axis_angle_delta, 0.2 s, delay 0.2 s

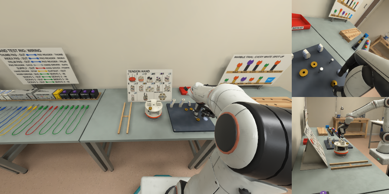R 524 -237 54, 0 0 -100, 29 -96 0, 18, tips 21 39 176, 21 94 178, 9 62 105, -14 57 94, -30 56 85. Base. Camera 27 157 620, 78 1 -62, 1 -100 0

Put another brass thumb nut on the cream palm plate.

position: -0.2 0.0 -2.5; gripper: 1.8; thumb: 0.0 0.0 0.0; index: 0.0 -0.1 0.0; middle: 0.0 0.0 -0.1; ring: 0.0 0.0 0.0; little: 0.0 0.0 -0.1
base: 0.0 0.0 0.0
